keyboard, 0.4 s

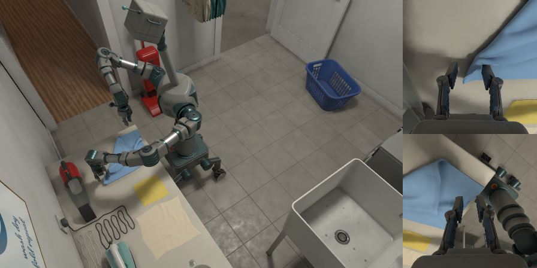R -467 1421 1170, 0 100 1, 39 -1 92, 25. L -579 1518 822, -1 100 0, 87 1 49, 46. Base. Camera 2310, 0 80 60, 100 0 0

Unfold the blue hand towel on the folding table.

R> d3 f11 w6 q16 z10 L> d12 r53 w5 q7 x8
